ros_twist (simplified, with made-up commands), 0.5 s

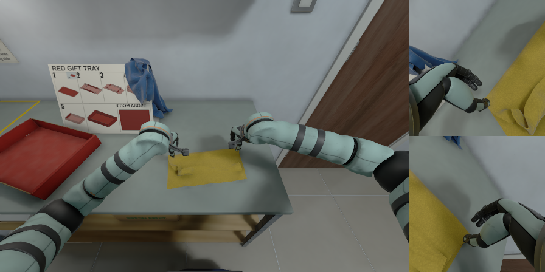R 572 -121 845, -1 0 -100, 98 19 -1, 28, tips 13 19 105, 18 60 106, 3 59 105. L 542 114 847, 2 2 -100, -100 3 -2, 29, tips 12 -19 104, 18 -60 105, 3 -60 105. Base. Head 0 36. Camera 178 0 1315, 68 0 -73, 0 -100 0

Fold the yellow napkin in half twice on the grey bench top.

right_twist: {linear: {x: 0.007, y: 0.001, z: 0.000}, angular: {x: 0.00, y: 0.01, z: 0.02}}
right_gripper: {position: 0.028}
right_thumb: {thumb_x: 0.000, thumb_y: 0.000, thumb_z: 0.000}
right_index: {index_x: 0.000, index_y: 0.000, index_z: 0.000}
right_middle: {middle_x: 0.000, middle_y: 0.000, middle_z: 0.000}
left_twist: {linear: {x: 0.006, y: 0.000, z: 0.001}, angular: {x: -0.01, y: 0.03, z: 0.10}}
left_gripper: {position: 0.029}
left_thumb: {thumb_x: 0.000, thumb_y: 0.000, thumb_z: 0.000}
left_index: {index_x: 0.000, index_y: 0.000, index_z: 0.000}
left_middle: {middle_x: 0.000, middle_y: 0.000, middle_z: 0.000}
cmd_vel: {linear: {x: 0.000, y: 0.000}, angular: {z: 0.000}}
head: {pan: 0.00, tilt: 0.00}
